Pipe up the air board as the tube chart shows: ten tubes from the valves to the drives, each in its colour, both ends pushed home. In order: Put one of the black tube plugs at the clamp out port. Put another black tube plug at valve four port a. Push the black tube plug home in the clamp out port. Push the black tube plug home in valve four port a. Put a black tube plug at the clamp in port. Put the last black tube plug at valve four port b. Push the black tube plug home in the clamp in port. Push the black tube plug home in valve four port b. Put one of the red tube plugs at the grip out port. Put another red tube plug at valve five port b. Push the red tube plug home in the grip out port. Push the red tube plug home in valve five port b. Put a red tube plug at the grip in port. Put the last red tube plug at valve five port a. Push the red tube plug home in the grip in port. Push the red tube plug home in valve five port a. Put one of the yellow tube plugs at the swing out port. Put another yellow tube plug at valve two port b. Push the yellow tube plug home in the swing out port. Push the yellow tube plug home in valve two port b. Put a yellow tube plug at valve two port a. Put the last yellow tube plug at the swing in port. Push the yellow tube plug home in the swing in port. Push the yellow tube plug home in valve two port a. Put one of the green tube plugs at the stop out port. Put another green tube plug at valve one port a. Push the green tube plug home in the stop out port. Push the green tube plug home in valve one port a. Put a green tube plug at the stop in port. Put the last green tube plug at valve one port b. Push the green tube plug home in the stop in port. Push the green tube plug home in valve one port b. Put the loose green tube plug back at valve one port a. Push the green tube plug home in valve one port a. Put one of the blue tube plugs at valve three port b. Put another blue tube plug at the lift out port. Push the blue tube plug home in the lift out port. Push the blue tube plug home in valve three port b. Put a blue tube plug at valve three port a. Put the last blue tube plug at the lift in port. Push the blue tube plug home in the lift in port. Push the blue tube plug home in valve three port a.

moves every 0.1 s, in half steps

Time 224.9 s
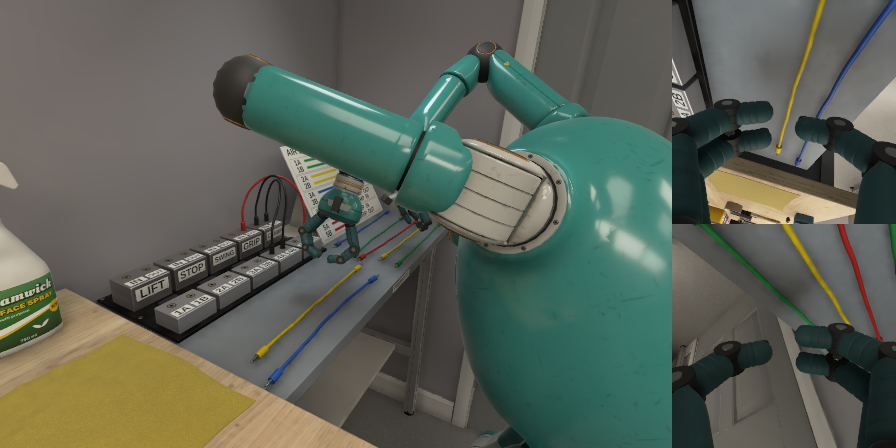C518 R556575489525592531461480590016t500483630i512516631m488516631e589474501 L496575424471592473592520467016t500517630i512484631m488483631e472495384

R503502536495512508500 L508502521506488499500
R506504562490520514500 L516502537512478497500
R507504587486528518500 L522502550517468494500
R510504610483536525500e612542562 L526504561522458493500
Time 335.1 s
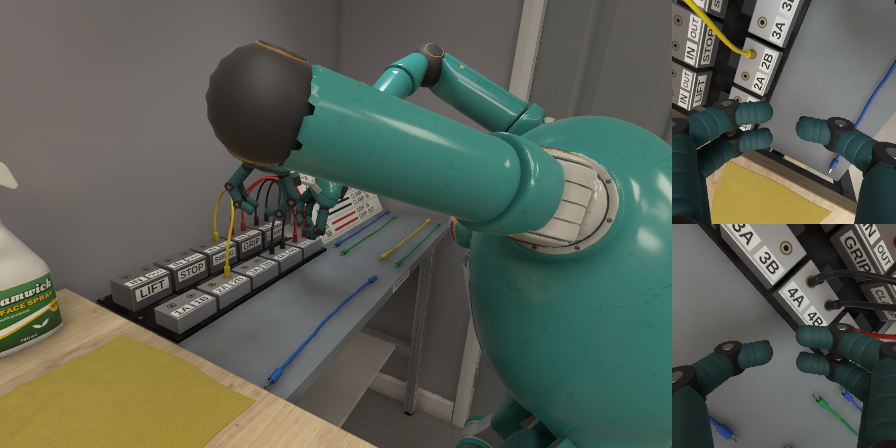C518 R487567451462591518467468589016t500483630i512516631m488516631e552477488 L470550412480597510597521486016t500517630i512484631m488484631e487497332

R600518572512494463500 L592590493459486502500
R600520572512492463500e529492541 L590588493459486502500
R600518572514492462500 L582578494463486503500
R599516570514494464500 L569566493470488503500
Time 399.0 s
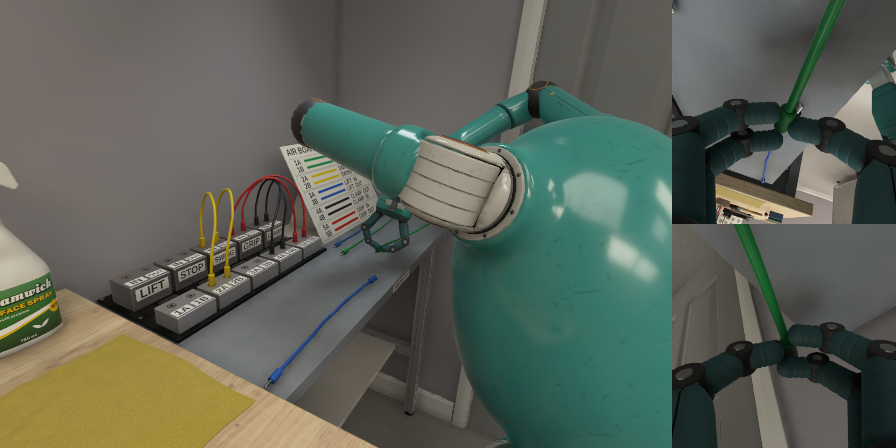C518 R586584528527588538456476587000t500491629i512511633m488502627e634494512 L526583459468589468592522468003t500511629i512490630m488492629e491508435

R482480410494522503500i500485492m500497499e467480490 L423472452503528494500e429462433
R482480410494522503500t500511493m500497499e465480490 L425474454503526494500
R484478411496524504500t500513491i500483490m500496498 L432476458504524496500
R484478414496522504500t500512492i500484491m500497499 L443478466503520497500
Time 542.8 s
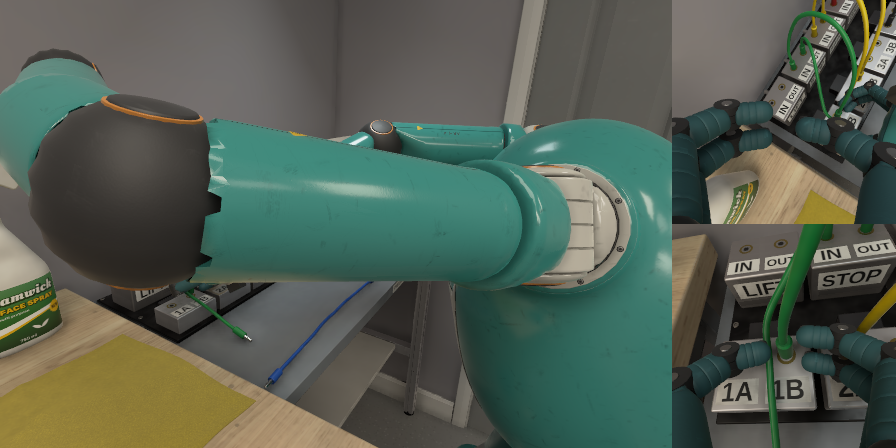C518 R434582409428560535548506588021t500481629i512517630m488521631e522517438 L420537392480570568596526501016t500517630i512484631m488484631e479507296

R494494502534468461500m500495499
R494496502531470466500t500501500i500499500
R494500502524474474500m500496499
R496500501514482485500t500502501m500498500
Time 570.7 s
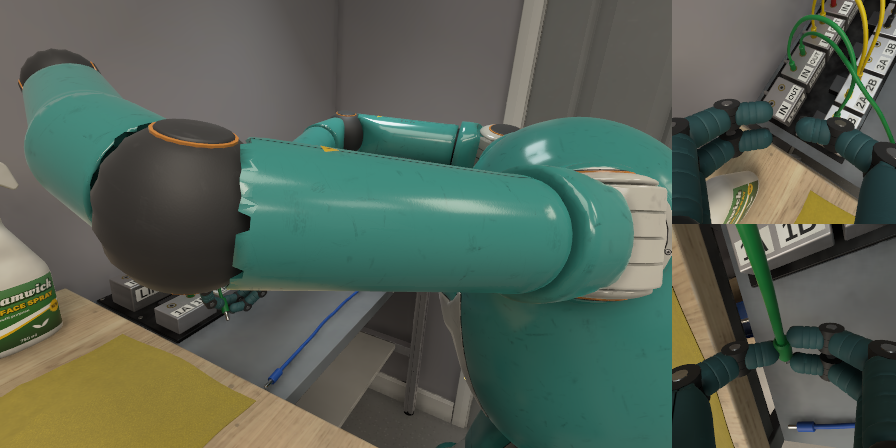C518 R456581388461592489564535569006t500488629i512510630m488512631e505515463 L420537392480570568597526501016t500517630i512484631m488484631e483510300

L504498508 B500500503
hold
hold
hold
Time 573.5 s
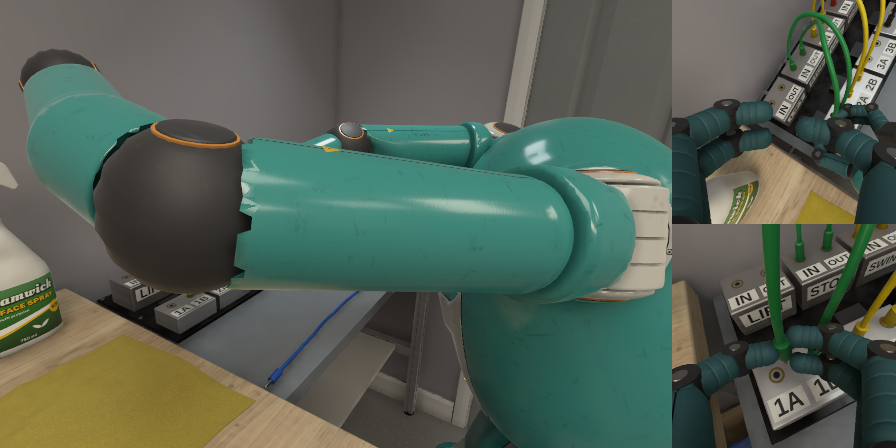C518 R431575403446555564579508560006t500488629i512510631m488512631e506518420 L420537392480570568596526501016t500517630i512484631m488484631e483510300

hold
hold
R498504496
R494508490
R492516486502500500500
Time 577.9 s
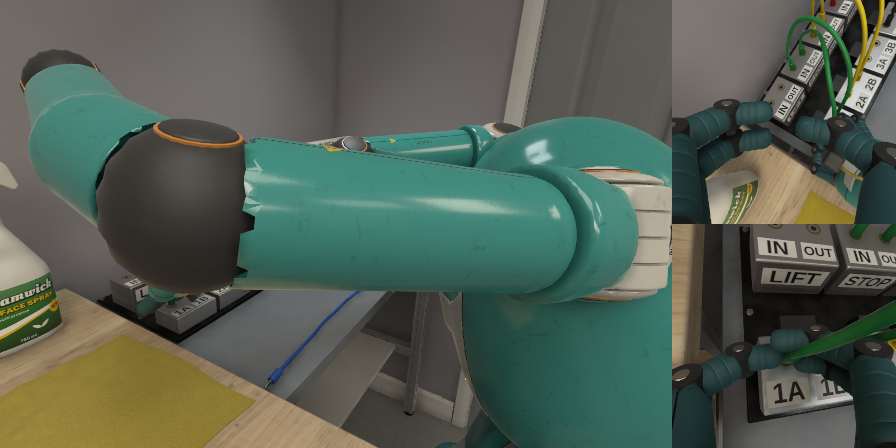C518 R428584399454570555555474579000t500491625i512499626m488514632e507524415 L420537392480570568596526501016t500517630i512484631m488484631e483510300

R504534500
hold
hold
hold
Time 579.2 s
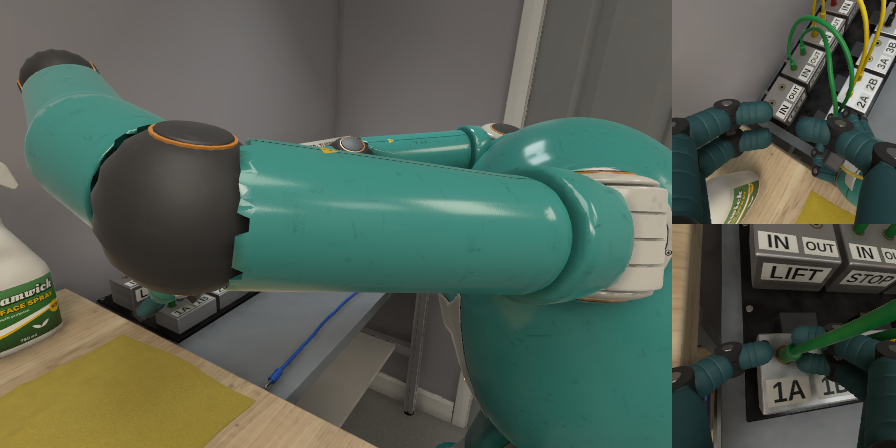C518 R428584399455571554554473580017t500483629i512517631m488517631e507523416 L420537392480570568596526501016t500517630i512484631m488484631e483510300

R514474490500498500500i500506501
R520470486500498498500i500497500
R532466493502492492500i500494499
R548460505504486484500i500494499
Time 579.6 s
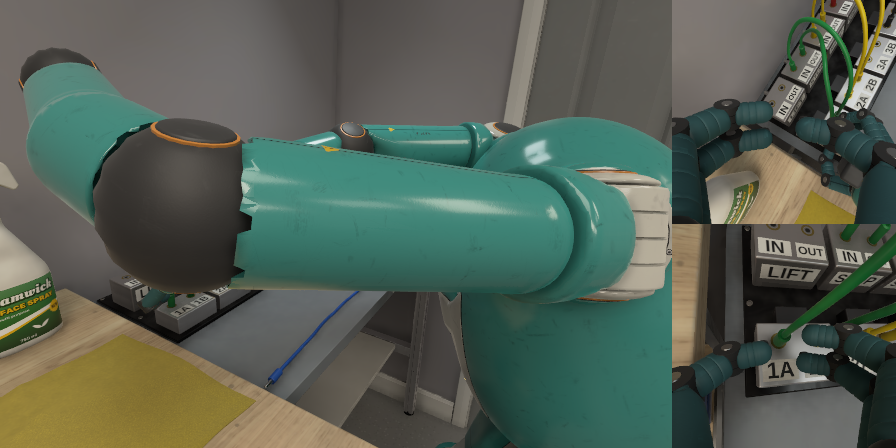C518 R432579396454571554553473581019t500482629i512521632m488516631e506516420 L420536392480570568596526501016t500517630i512484631m488484631e483510300

R561456525503478474500
R571458542503470466500
R577464558505464460500
R581476564505462458500
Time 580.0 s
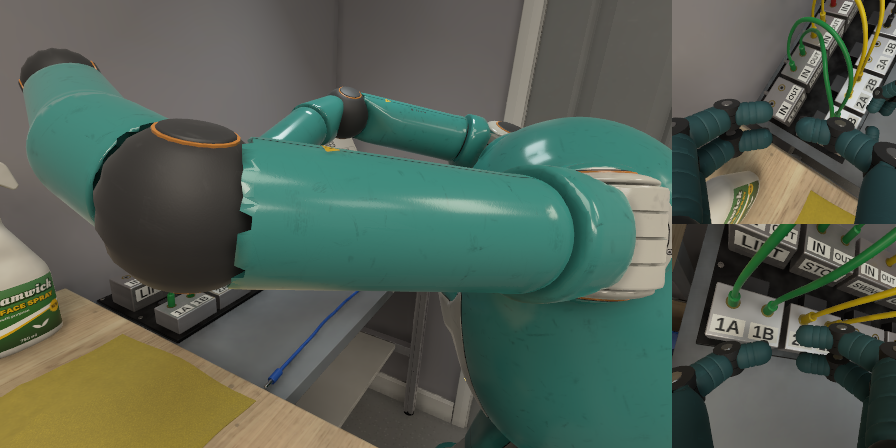C518 R446569402459578547529463588017t500482630i512517631m488516631e504502440 L420536392480570568596526501016t500517630i512484631m488484631e483510300

R584490568505460456500
R584502570507460454500 L500504500
R586512570507460454500 L506512498496498500500
R586520570507460456500 L514524492490496498500
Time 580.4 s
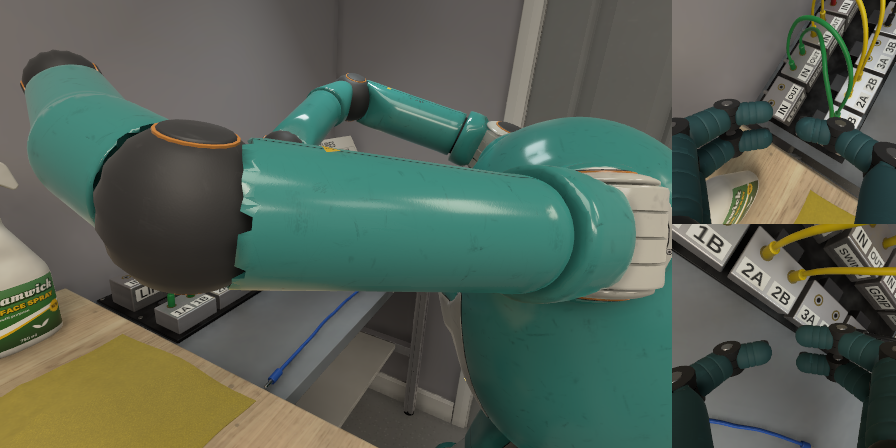C518 R464567416471587540489456589017t500482630i512516631m488516631e508496461 L420537392480570568596526501016t500517630i512484631m488484631e483510300

R586522570505460456500 L526538485482492496500
R588522570505460454500 L538554481474490495500
R588522570507460454500 L550572477466488495500
R584522568507462456500 L559582473460484495500
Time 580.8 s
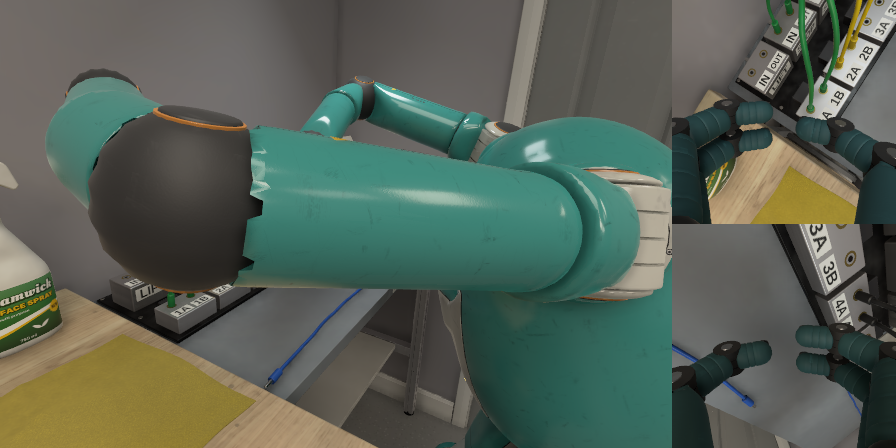C518 R485572433490592537445464576017t500482630i512516631m488516631e514497478 L428549388478583552597524503016t500517630i512484631m488484631e485508297

R575520560505466462500 L567580469458482493500
R565516551505470468500 L573570464458484493500
R547512537503478476500 L581558460458484493500
R529508523502486484500 L587548456458482493500e498476518
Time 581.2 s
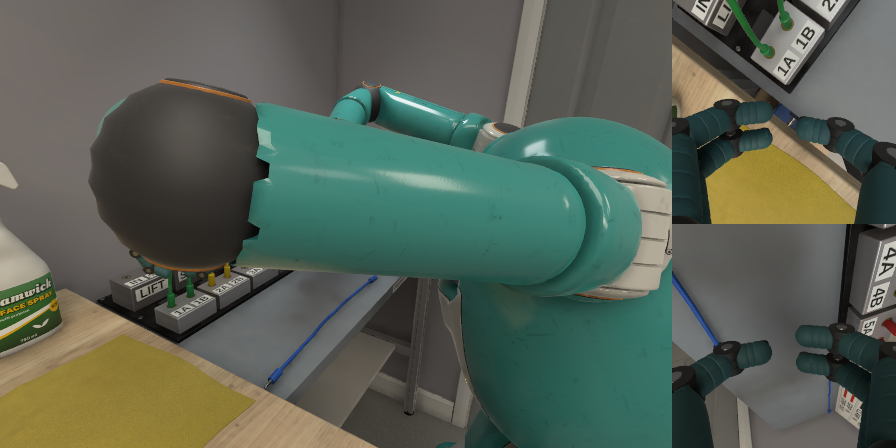C518 R500575444503592539423478559017t500482630i512516631m488516631e519499488 L444564380477595521597521509016t500517630i512484631m488484631e485505298

R514504512502494492500 L595536452456482493500e498474520
L599528450456484491500e497478524
L599526452458484491500e493484532
L595528454458484491500
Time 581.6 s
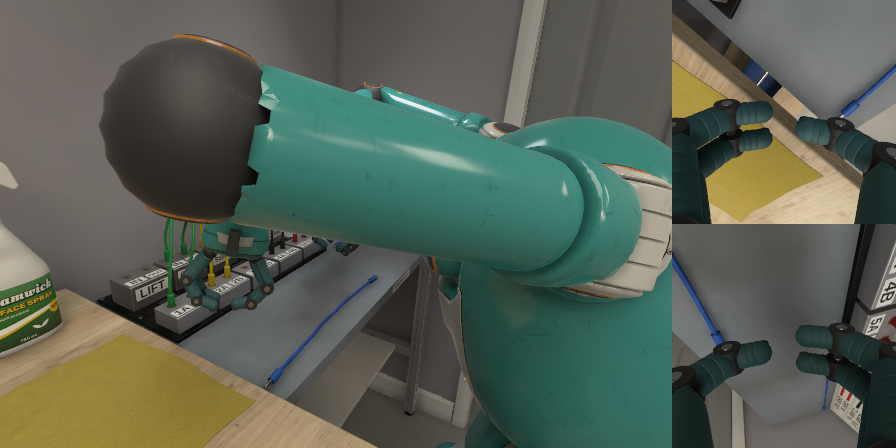C518 R501576446505592540420480557017t500482630i512516631m488516631e520499489 L465571368482598488597520515016t500517630i512484631m488484631e484500303

L585524458462484493500
L571518466470488495500
L551514475478492494500
L532510483486494496500
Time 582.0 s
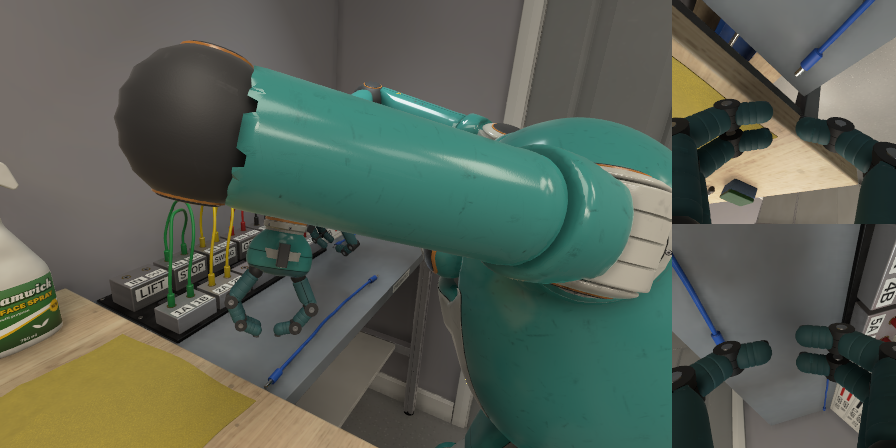C518 R501576446505592540421480557017t500482630i512516631m488516631e520499489 L481575360487593465596520519016t500517630i512484631m488484631e482500309

L516506494
L506502498498498498500
hold
hold
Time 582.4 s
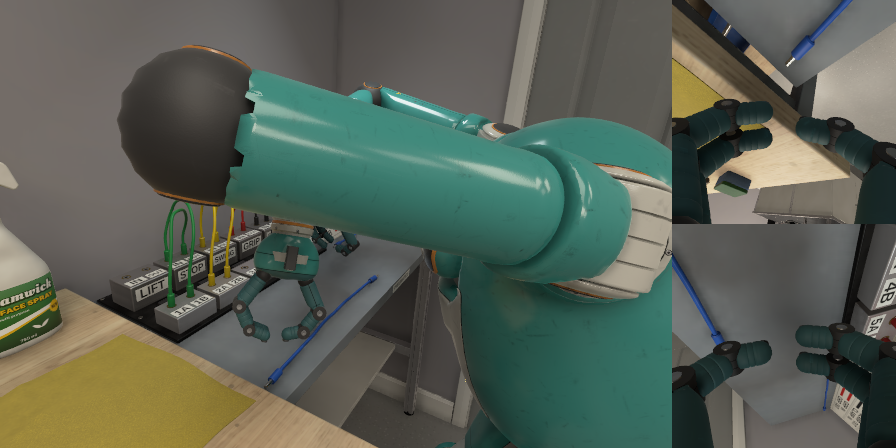C518 R501576445505592540421480557017t500482630i512516631m488516631e520499489 L483576359489592462596520520016t500517630i512484631m488484631e482500310

B499500499
B495500492
B490501483
B489501482
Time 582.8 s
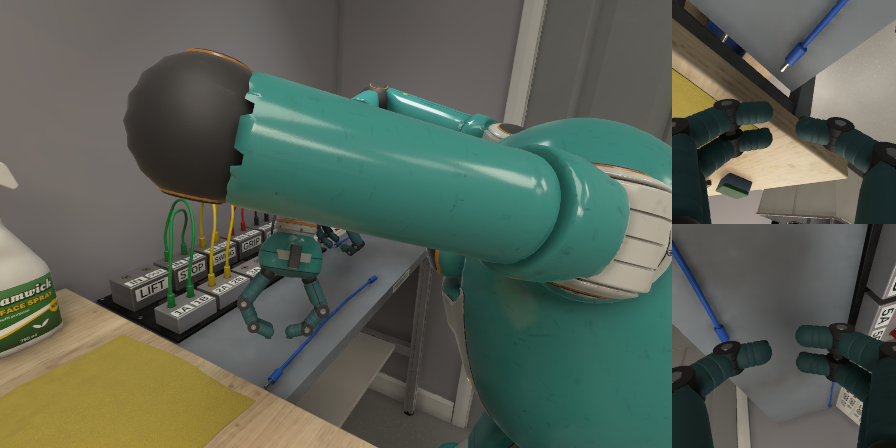C518 R506576447507592539422480560017t500482630i512516631m488516631e524499490 L484576362488592462597520517016t500517630i512484631m488484631e482500312

B494500490
hold
hold
hold
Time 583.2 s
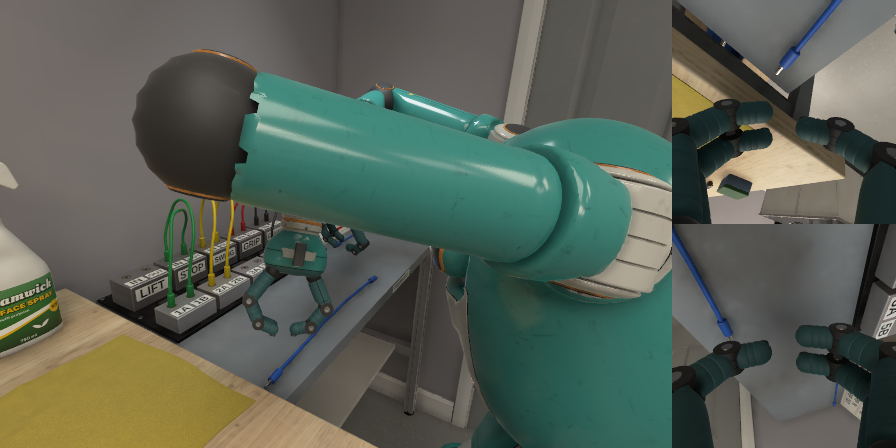C518 R507576448507592539423480561017t500482630i512516631m488516631e528499491 L485576363487592462597520516016t500517630i512484631m488484631e482500314

hold
hold
hold
R498502500
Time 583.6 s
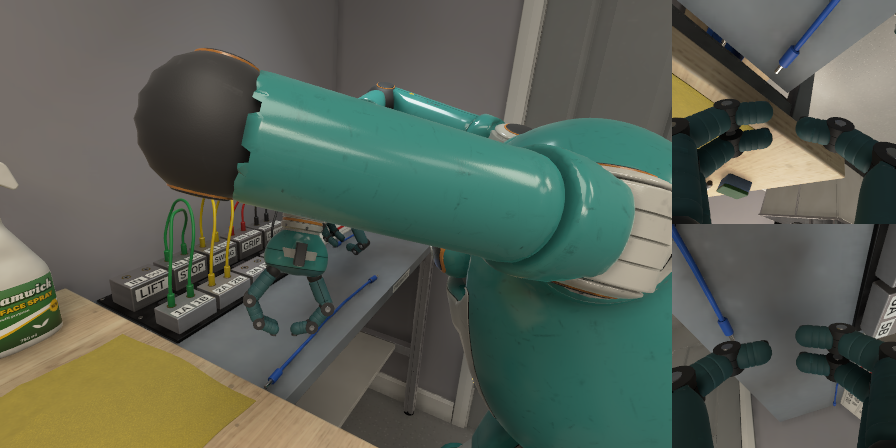C518 R507576448507592539423480560017t500482630i512516631m488516631e528499491 L485576363487592463597520516016t500517630i512484631m488484631e482500314

hold
L500500500
R502500500500502500500
R510504497502506500500 L500504502498506500500
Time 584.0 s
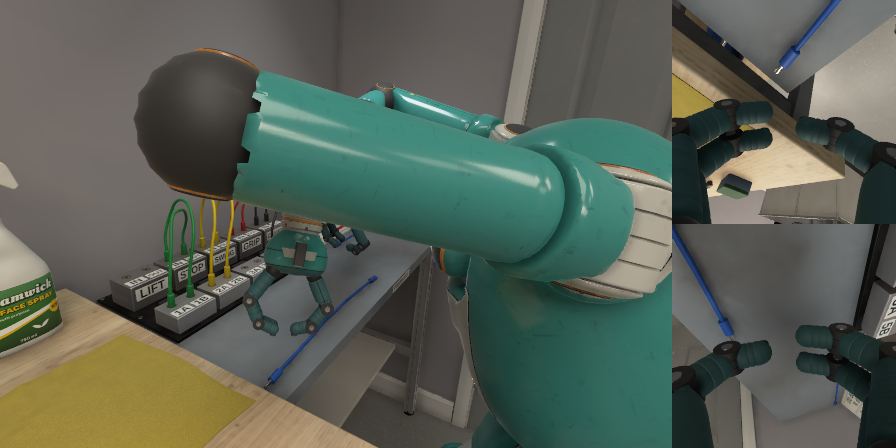C518 R508576448507592539424480561017t500482630i512516631m488516631e528499491 L485576363487592462597520515016t500517630i512484631m488484631e482500314

R520506497504514498500 L500510502496512502500
R536512494506526496500 L498518502492516505500
R548518493510534495500 L496524504490520505500
R554526491510538495500 L496532506490524505500
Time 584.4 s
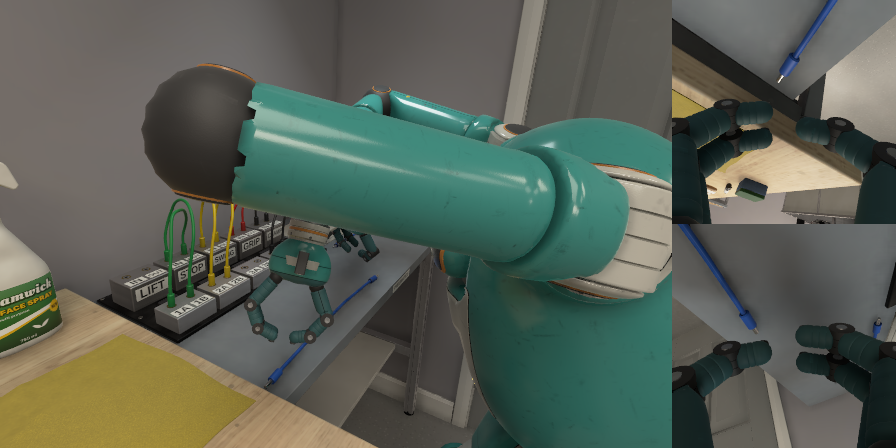C518 R516579447518589542437478574017t500482630i512516631m488516631e526501489 L485580363480589459597523501016t500517630i512484631m488484631e481502318

R552530491510536495500 L498536504490522505500
R540532493508528497500 L498534504492518505500
R526532494504518498500 L498530502496512502500
R510524497e494510494 L500522500
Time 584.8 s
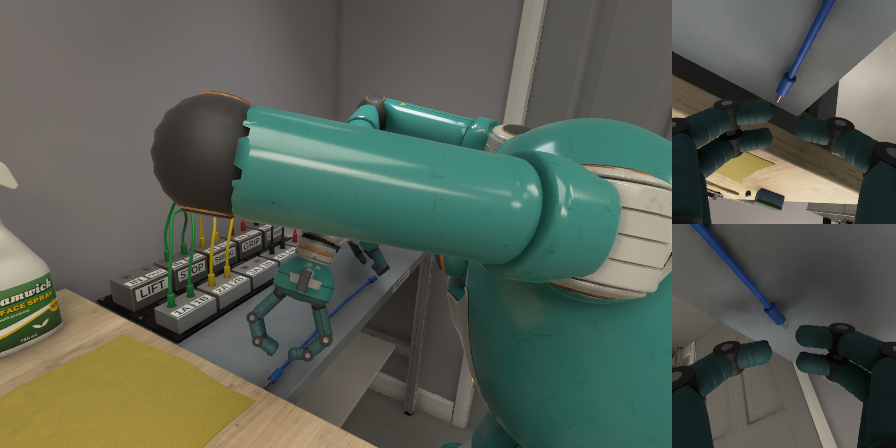C518 R524586445528586542451475583017t500482630i512516631m488516631e523506487 L484587364473587458596525489016t500517630i512484631m488484631e480507323

R502518500 L500514500
L500506500
hold
hold
R502506502 L498506500498496500500
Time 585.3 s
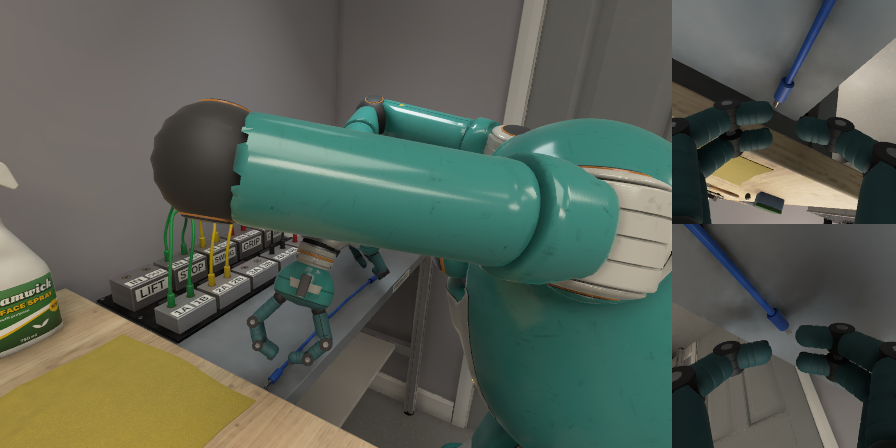C518 R524587445528586542451475583017t500482630i512516631m488516631e522507486 L484588364473587458596525489016t500517630i512484631m488484631e479508323

R506514504500498500500 L496514500498492500500
R508524505500496500500 L492522501500490500500
R508530507500496500500 L490528499502488500500
R506528506 L492526499500492500500
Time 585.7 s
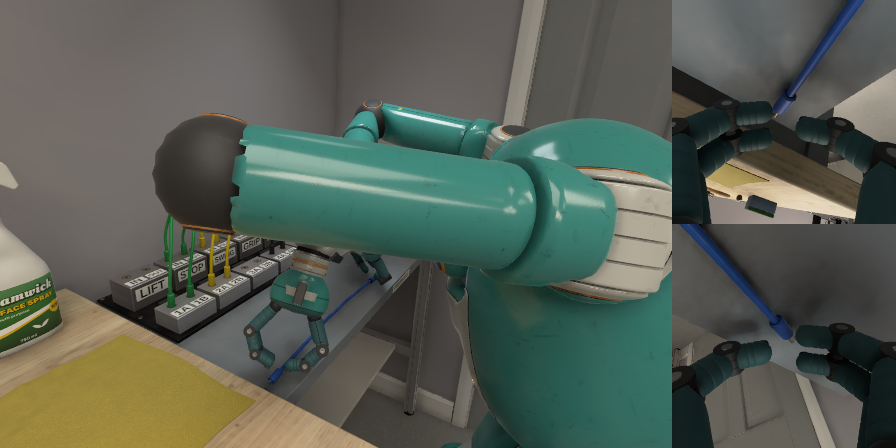C518 R526592446527586543449475582017t500482630i512516631m488516631e522510487 L483593364476586456597525496016t500517630i512484631m488484631e479511324

R504522502 L496522500500496500500
R500514500 L500514500
R500508500 L500508500
R500504500
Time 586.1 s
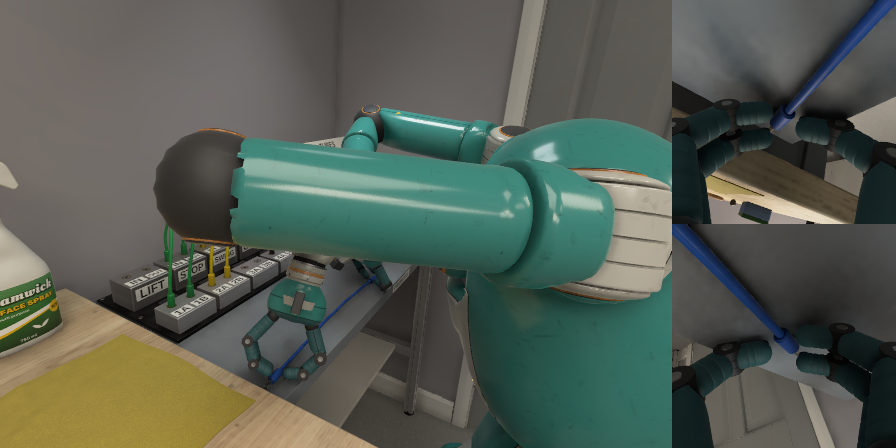C518 R526595447527586543449475582017t500483629i512516631m488516631e522512487 L482596364477586455597525497016t500517630i512484631m488484631e479513325

L500502500
hold
hold
hold
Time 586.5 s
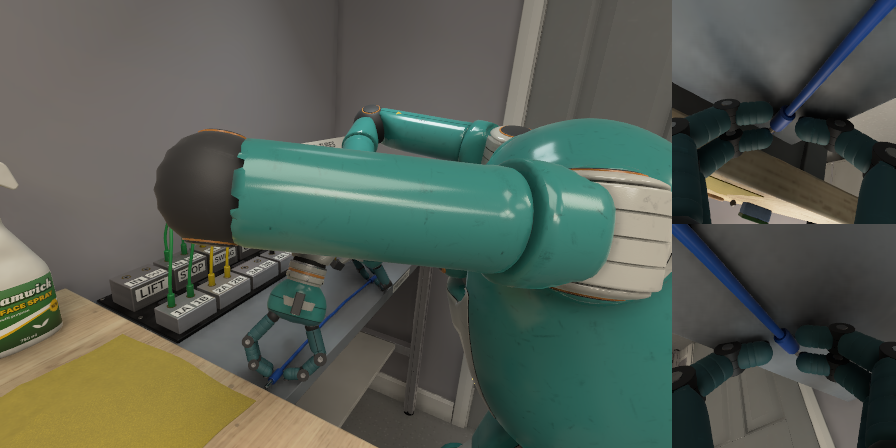C518 R526595446527586542449476582016t500483629i512516631m488516631e522512487 L482596364477587456597525497016t500517629i512484631m488484631e479514325

Rt500500501
L500500500
R498500498
hold
R498504500 L500504500
R500506500 L502506500
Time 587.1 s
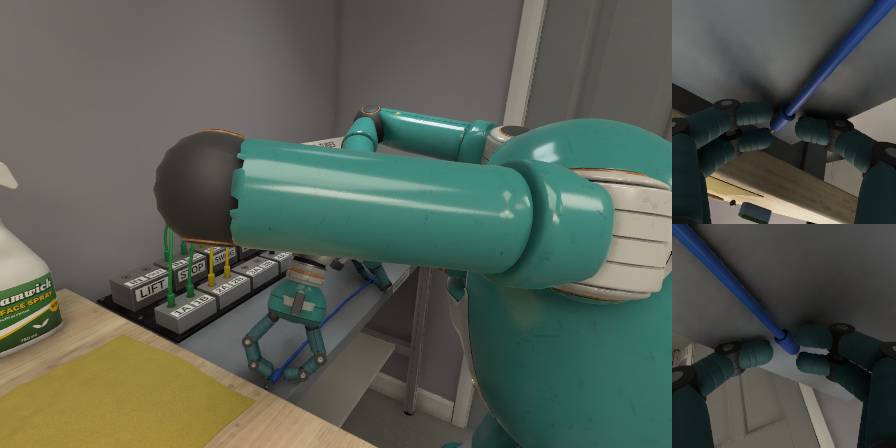C518 R526595446527586542449476582016t500483630i512516631m488516631e522512487 L482596364477587456597525497016t500517629i512484631m488484631e478514325

Rt500505500i500495500m500495500 Lt500495501i500505500m500505500
Lt500496501
Ri500495500m500499500 L498504500t500496501i500505500m500500499
Rt500503500i500495500m500501500 Lt500501500i500505500m500498500
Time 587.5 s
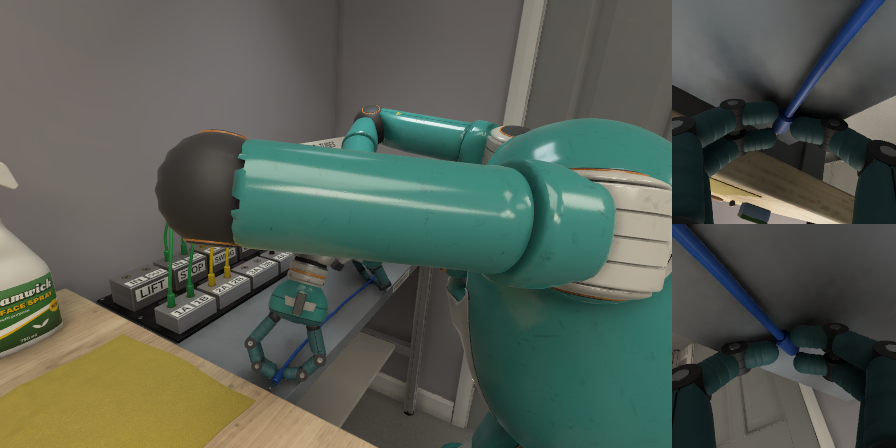C518 R526595446527586543449475582008t500488629i512512631m488514630e522512487 L483596364477587456597524497008t500513630i512488631m488487631e479514325

Rt500503500i500495500 Li500505500
Rt500498500i500499499m500500501 Lt500498499i500502499m500503499
Rt500502498i500496498m500497499 Lt500491495i500506496m500509496
Lt500485490i500510493m500513493
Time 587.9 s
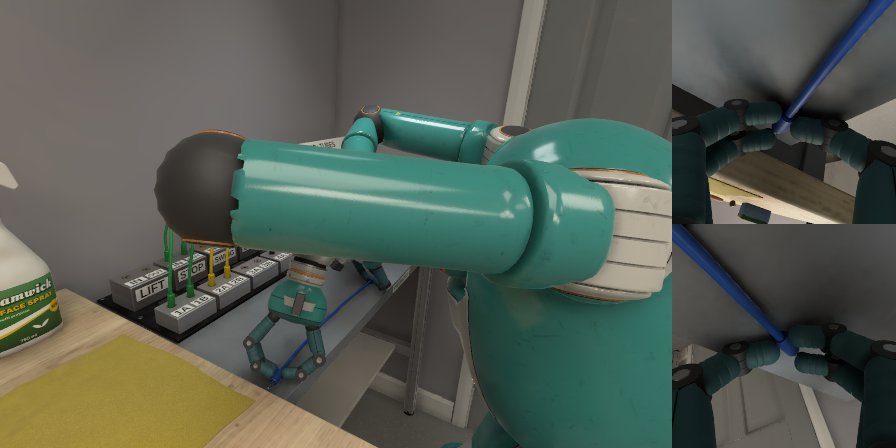C518 R526595446527586543449475582008t500488629i512511631m488515630e521512487 L483596364477587456597525497007t500513629i512490630m488487630e478514325

R500504500 Lt500485489i500512492m500513493
Rm500497499 Lt500484489i500513493m500512495
Lt500486491m500503501
Rt500504498i500495498m500497500 Li500516491m500498504
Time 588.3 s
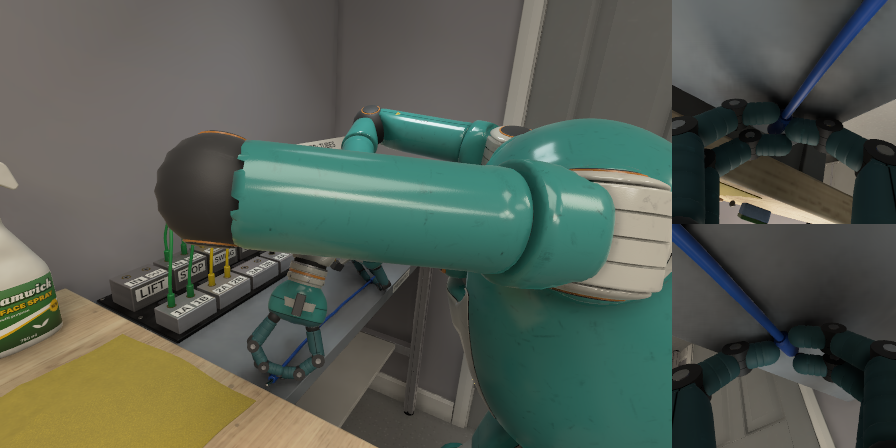C518 R526595446527586543449475582007t500488629i512511631m488514629e521512487 L483596364477587456597525497000t500509628i512489630m488499624e478514325

Lt500486490i500517490
Li500517490
Rt500505497i500494497m500497500 Li500516491
hold
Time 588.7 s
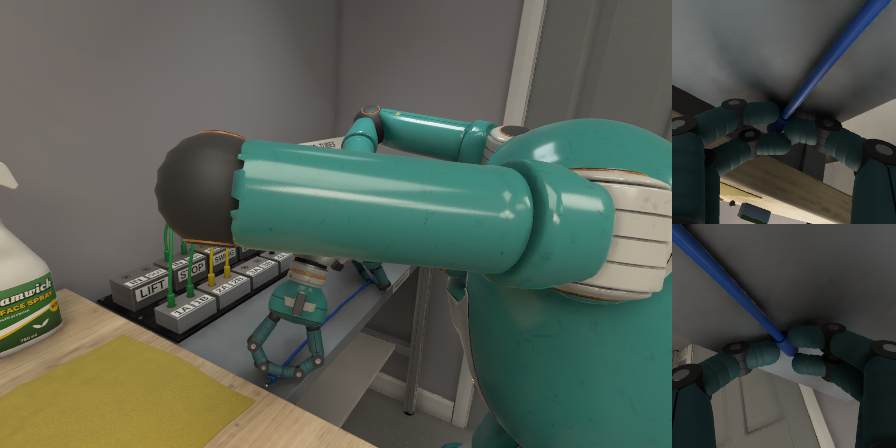C518 R526595446527586543449475582007t500488629i512511631m488513629e521512487 L483596364477587456597525497000t500509628i512489630m488498625e478514325

Rt500507496i500493496m500496499
Lm500497504
hold
Rt500508495i500491496m500497500
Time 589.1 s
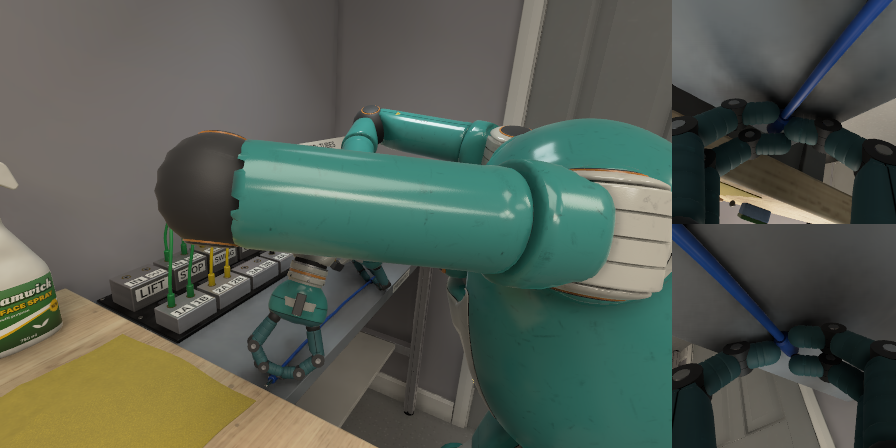C518 R526595446527586543449475582005t500489629i512511631m488510628e521512486 L483596364477587456597525497000t500509629i512489631m488498626e478514325

R500502500
R500500500t500509494i500489495 L498500500t500487489i500517490m500496505
R500498500 L498498500
R498492500t500511493i500487493m500499500 L500492500i500519488
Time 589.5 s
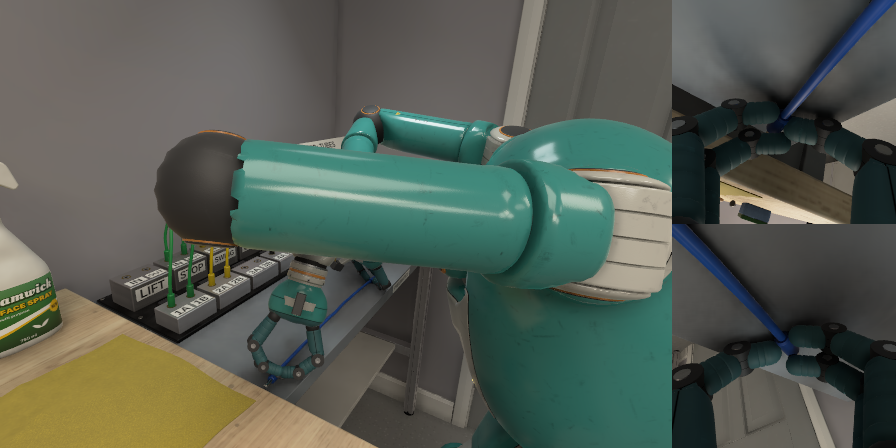C518 R526595446527586543449475582003t500490629i512512631m488509628e521512486 L483596364477587456597525497000t500509629i512489631m488498626e478514325

R498484498m500498501 L500484502t500489491i500517489m500493506
R496476498500498500500t500511492i500486492m500498500 L502472504500498500500t500491492i500515490m500491506
R490466499498494500500t500512492i500485492 L504460504502496500500e503468492
R476458502496486502500i500484491 L506446502508490497500m500491506e509458481
